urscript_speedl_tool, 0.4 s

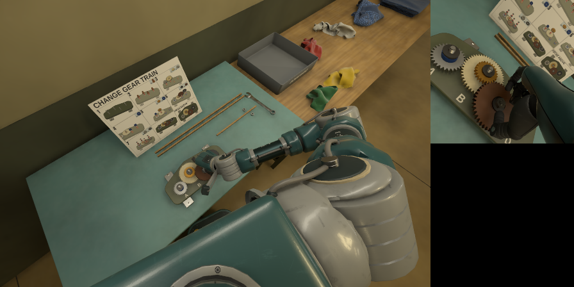R -46 698 220, 1 100 0, -79 0 61, 24, tips 16 22 107, 16 78 108, 6 43 74, -10 40 66, -21 39 59. Base. Camera 1614, 0 90 44, 100 0 0

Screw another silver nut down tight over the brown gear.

speedl(in_tool([0.001, 0.002, 0.001, 0.00, -0.01, -0.75]), a=5)
rq_move(208)
set_thumb([0.000, 0.008, 0.002])
set_index([0.001, -0.015, 0.001])
set_middle([0.000, 0.000, 0.000])
set_ring([0.000, 0.002, 0.002])
set_little([0.000, 0.000, 0.000])
set_base([0.000, 0.000, 0.000])
